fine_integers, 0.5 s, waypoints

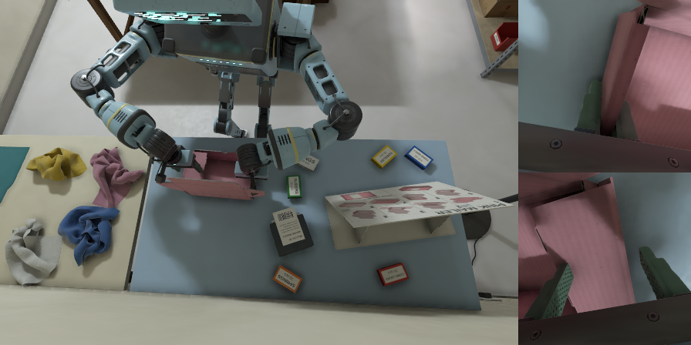R 537 -62 84, -2 11 -99, 9 -99 -11, 75. L 517 174 22, 1 0 -100, 10 -100 0, 9. Base. Camera 810 310 980, -32 -12 -94, -19 98 -6
53707,-6201,8430,-30297,-1317,199,7480,51683,17361,2241,31356,1540,187,909,0,0,0

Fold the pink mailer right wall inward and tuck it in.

53684,-4363,6266,-31239,-1365,140,4437,51538,17681,728,31428,1617,-53,673,-1,-5,0
